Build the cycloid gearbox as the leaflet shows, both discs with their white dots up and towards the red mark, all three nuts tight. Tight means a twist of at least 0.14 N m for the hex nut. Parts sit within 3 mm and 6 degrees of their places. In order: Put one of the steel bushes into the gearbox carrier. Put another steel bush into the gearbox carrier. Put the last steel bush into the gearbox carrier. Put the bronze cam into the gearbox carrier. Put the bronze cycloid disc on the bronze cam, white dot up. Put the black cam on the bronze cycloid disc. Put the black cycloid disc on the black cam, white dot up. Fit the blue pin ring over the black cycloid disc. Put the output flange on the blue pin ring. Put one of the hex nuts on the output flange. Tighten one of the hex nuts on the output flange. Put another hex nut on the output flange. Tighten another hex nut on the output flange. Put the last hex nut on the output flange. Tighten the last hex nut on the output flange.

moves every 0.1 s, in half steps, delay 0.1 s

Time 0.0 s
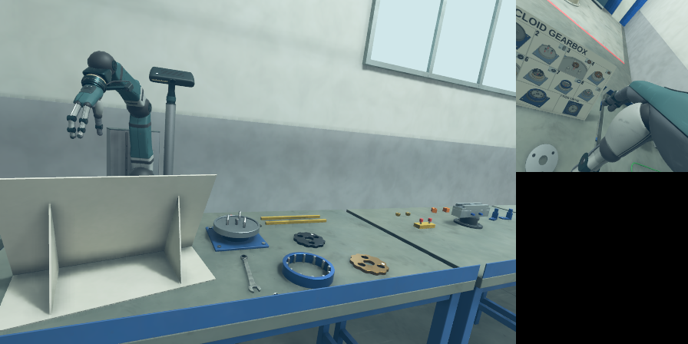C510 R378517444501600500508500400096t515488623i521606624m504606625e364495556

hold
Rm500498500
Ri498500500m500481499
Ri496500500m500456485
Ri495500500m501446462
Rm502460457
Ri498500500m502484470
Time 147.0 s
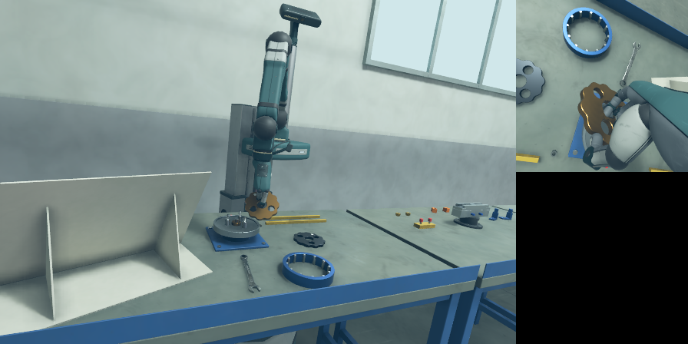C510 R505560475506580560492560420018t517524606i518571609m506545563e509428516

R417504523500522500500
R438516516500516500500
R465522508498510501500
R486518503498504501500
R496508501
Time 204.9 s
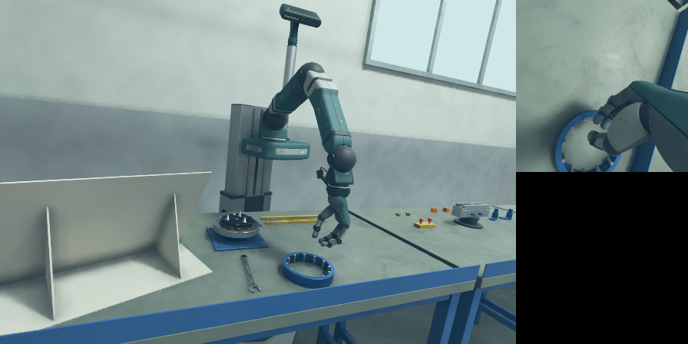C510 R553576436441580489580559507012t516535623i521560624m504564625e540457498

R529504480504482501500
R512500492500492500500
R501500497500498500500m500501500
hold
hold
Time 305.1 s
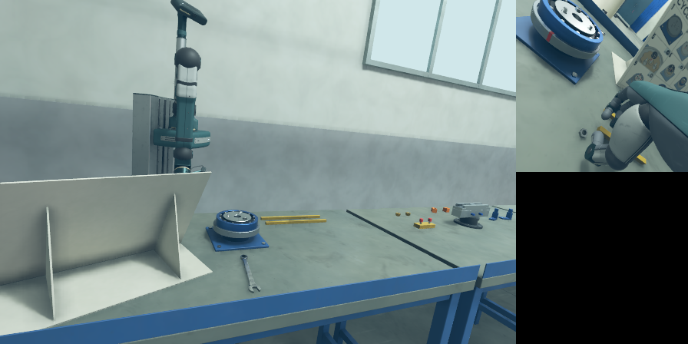C510 R436589497499600499530499405012t517527606i518567608m506543574e424448522

R507536502492468520500
R507542502490464522500
R505538503492474515500
R503526501
R501514502499498503500
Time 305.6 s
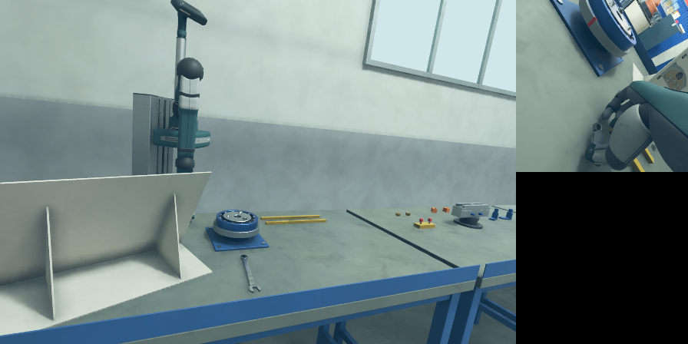C510 R437599497485598490553500415012t517527606i518567608m506543574e428458518

hold
R501502502500500500500
hold
Rt500505500i500496501
hold
Ri500496501
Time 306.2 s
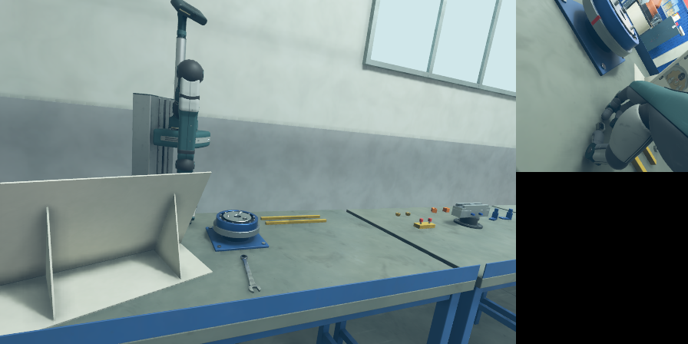C510 R437600497485598489554499416009t517530606i518565607m506543574e429460517

Ri500496501
Rt500501500i500496501
Rt500502500i500496501
Rt501503500i501495501
Rt500502500i500498500
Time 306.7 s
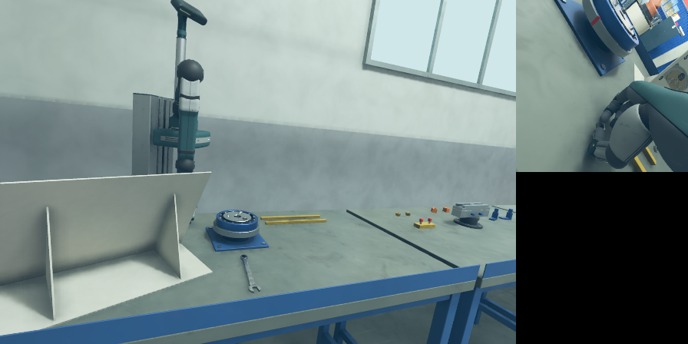C510 R437599497485598489554499416002t517533607i518559608m506543574e429459517

Rt500500499i500499499
Rt500502498i500497498m500500497
Rt501503498i501496498
Rt501504498i501495499m500500497
Rm500500497
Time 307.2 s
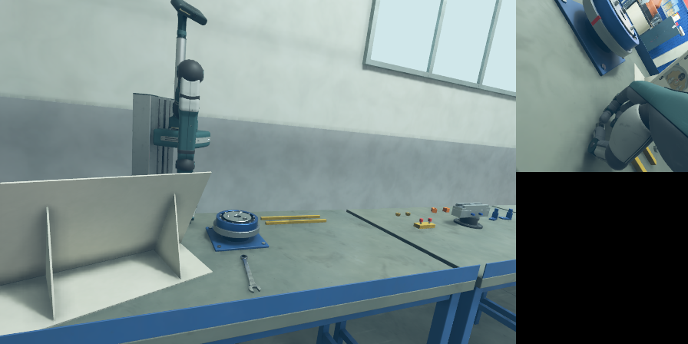C510 R437600497485598489554499416002t518534606i518558607m506543571e429459517

Rt500504498m500500497
Rt500505498m500500497
R500498500m500500497
R500480500
R505456496500498500500t500504499m500500497
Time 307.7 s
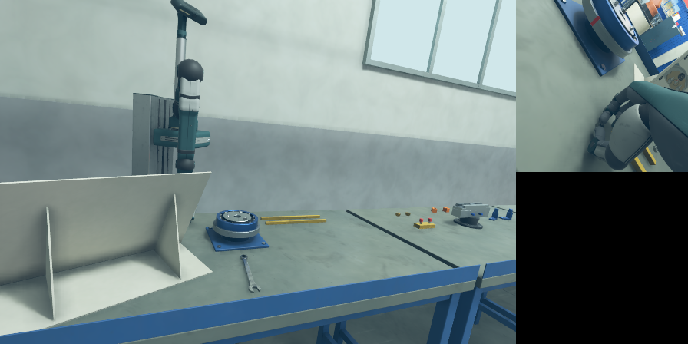C510 R437599497485598490554500416001t517534606i519558608m506544566e429459517

R528432482500494500500t500502499i500497498m500501498
R554422465500490500500i500498498m500501500
R576432449502486499500i500498499m500500502
R590448441502486499500
R599460436500486500500m500500502
